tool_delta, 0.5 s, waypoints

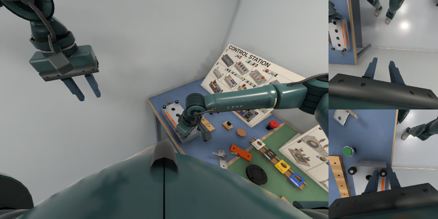R 97 498 265, -2 100 2, -71 0 -71, 27. L -216 237 256, 0 100 -1, -94 0 -34, 33. Base. Head 0 50. Camera 1431, 0 77 64, 100 0 0

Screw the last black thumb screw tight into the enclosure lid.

R500500500500500630473 L500500500 B500500500 E499500
